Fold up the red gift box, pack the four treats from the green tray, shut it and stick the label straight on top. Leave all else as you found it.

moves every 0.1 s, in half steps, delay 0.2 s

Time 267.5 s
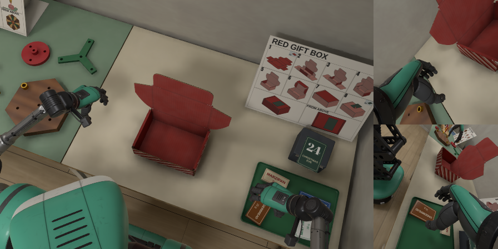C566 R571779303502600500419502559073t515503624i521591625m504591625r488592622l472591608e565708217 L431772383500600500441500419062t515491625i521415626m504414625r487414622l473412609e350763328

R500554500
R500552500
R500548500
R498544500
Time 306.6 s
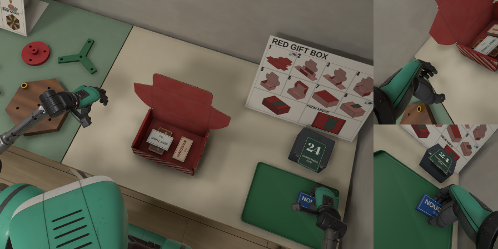C566 R617800311500600500540501592048t515513625i521575626m504575625r487574622l472573609e569719221 L431772383500600500441500419062t515491625i521415626m504414625r487414622l473412609e350763328

R498466500t501516498m500498499r501498499
R496440501t500516498i500491499m500495499r501498500l500499500
R490424498i500490499r501498500l500498500
R478422500500496500500
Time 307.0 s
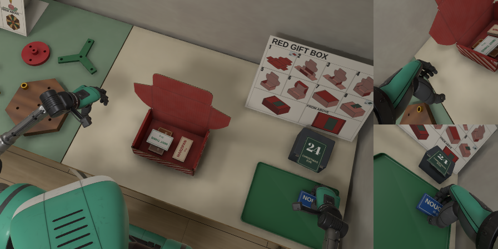C566 R617795310500600499540501592046t516516624i521577625m504577625r487576622l472574609e568716220 L431772383500600500441500419062t515491625i521415626m504414625r487414622l473412609e350763328

R464428506500492500500
R451444514500484500500
R437460521500476502500
R426476528500468502500
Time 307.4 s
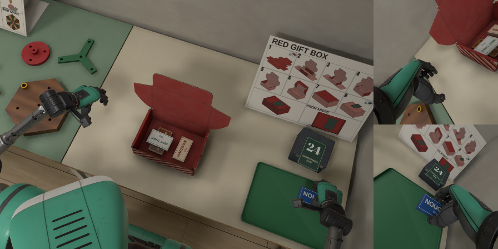C566 R610781312500600499534500594046t516516625i521576626m504576625r488576622l472572609e565709217 L431772383500600500441500419062t515491625i521415626m504414625r487414622l473412609e350763328

R421484535500462500500
R416490536500460500500
R415492536500460502500
R416492536500460502500
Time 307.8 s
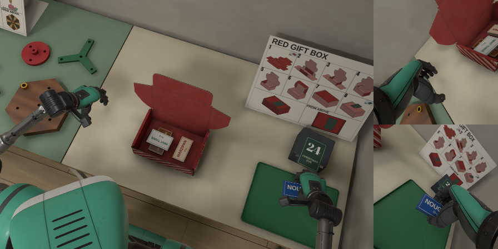C566 R594777318500600499510501599046t515516625i521576626m504576625r488576622l472572609e565711216 L431772383500600500441500419062t515491625i521415626m504414625r487414622l473412609e350763328

R418490536500462500500
R416490536500462500500
R417490534500462500500
R415490536500460502500
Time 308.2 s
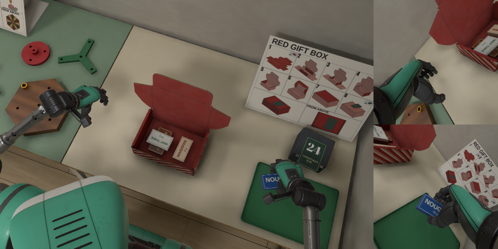C566 R577775325501600499483501598046t515516625i521576626m504576625r488576622l472572609e568717220 L431772383500600500441500419062t515491625i521415626m504414625r487414622l473412609e350763328

R416490536502460502500
R416492536502460502500
R416492536500462500500
R416494538500462500500
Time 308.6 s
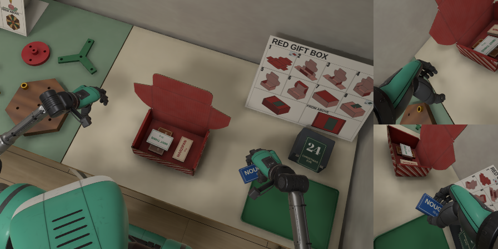C566 R560774333500600499456501590046t515516625i521576626m504576625r488576622l472572609e571728228 L431772383500600500441500419062t515491625i521415626m504414625r487414622l473412609e350763328

R416494538500462500500
R416498538500460500500
R416498538500460500500
R414500538500462502500e485542587
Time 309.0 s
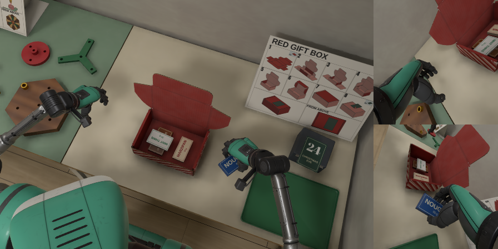C566 R542773340501600499433501574046t515516625i521576626m504576625r488576622l472572609e572743244 L431772383500600500441500419062t515491625i521415626m504414625r487414622l473412609e350763328

R414502538500462502500e481532586
R414504538502462500500
R416504538502464500500
R420510537500468500500
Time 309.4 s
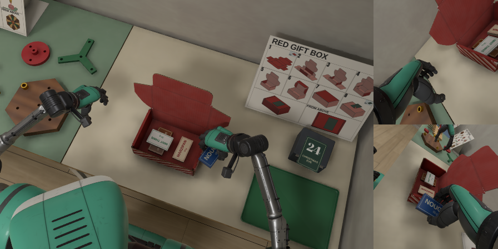C566 R523774349500600499414501550046t515516625i521576626m504576625r488576622l472572609e568750261 L431772383500600500441500419062t515491625i521415626m504414625r487414622l473412609e350763328

R423520533500476500500
R433536525502486500500
R449552515502494500500
R468564509
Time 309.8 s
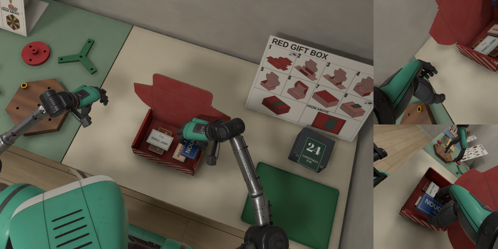C566 R509778355501600499407501537046t515516625i521576626m504576625r488576622l472572609e562755275 L431772383500600500441500419062t515491625i521415626m504414625r487414622l473412609e350763328

R485568503
R494564501
R498554500
R500536500
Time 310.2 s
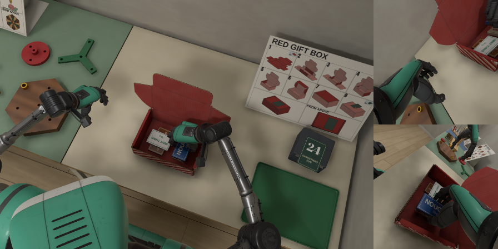C566 R505793356501600499407501536046t515516625i521576626m504576625r488576622l472572609e559761275 L431772383500600500441500419062t515491625i521415626m504414625r487414622l473412609e350763328

R500516498
hold
hold
hold
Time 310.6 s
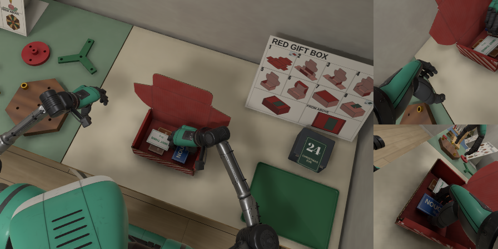C566 R505796356501600500407501536046t515516625i521576626m504576625r488576622l472572609e559762274 L431772383500600500441500419062t515491625i521415626m504414625r487414622l473412609e350763328

hold
R500502500
R500506500
R500510500
R500510500
R500510500
R500498500
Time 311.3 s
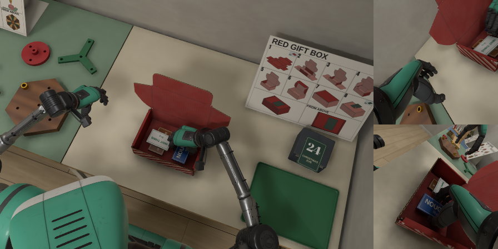C566 R505797356500600500407501536045t515516625i521576626m504576625r488576622l472572609e558763274 L431772383500600500441500419062t515491625i521415626m504414625r487414622l473412609e350763328

hold
hold
hold
hold
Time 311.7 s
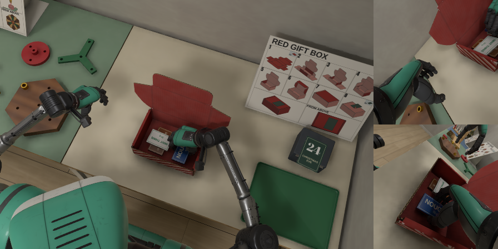C566 R505797356501600500407501536046t515516625i521576626m504576625r488576622l472572609e558763274 L431772383500600500441500419062t515491625i521415626m504414625r487414622l473412609e350763328

hold
Rt499510499i500494499m500498500r500499500 Lt500505500i500496500m500496501r500495500l500498500
R500500498t500502500i500499500m500499500 Lt500507500i500494500m500494501r500493500l500497499
Rt500499500i500501500m500501500r500501500l500501500 Lm500494500l500497499
Rt500499500i500502500m500502500r500502500l500502500 Ll500497499
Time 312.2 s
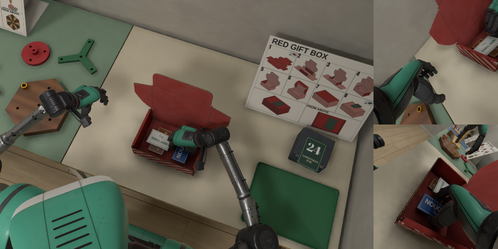C566 R505797356501600500407501536046t515515625i521576626m504576625r488576622l472572609e558763274 L431772383500600500441500419069t515495625i521411626m504411626r487411622l472410609e350763328

Rt500498500i500502500m500502500r500503500l500503500
Rt500498500i500503500m500503500r500503500l500503500
Rt500494500i500507500m500506500r500507500l500509500
Rt500496500i500506500l500512500
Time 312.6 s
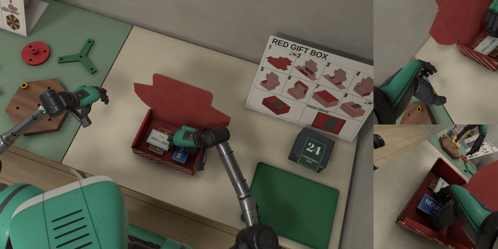C566 R505797356501600500407501536051t515513625i521579626m504579625r488579622l472575609e558763274 L431772383500600500441500419075t515498625i521409626m504408625r487408622l472407608e350763328

hold
Rl501504500
R500494500l501501500
R500480500
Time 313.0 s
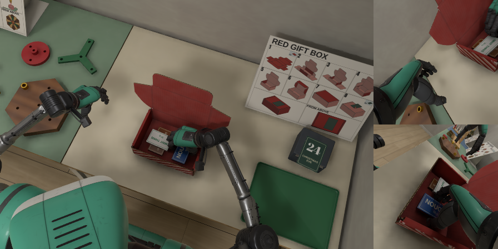C566 R505797356501600500407501536060t515509625i521584626m504584625r488585622l472587609e558763274 L431772383500600500441500419075t515498625i521409626m504408625r487408622l472407608e350763328

R500460500
R502442498500502500500
R505430497498506500500
R511430494496512501500
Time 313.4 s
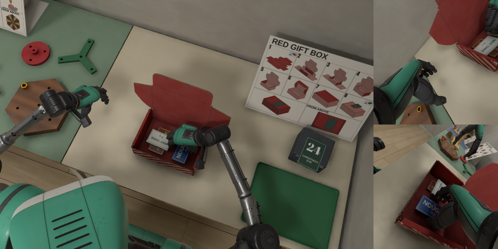C566 R505790356501600500407501537061t515509625i521584626m504584625r488585622l473587609e559761275 L431772383500600500441500419075t515498625i521409626m504408625r487408622l472407608e350763328

R520434489493518503500
R532446481491524505500
R541456477489530506500
R543464475486534510500
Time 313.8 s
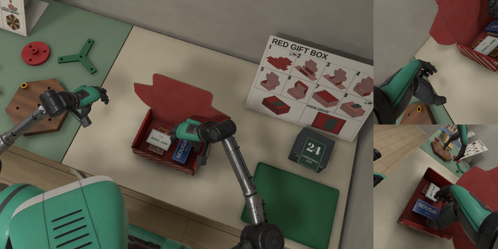C566 R509777354499600496412501548061t515509625i521584626m504584625r488585622l473587609e562756273 L431772383500600500441500419075t515498625i521409626m504408625r487408622l472407608e350763328

R546470480486534512500
R546476484485532514500
R545482486487532518500
R543484487488532520500
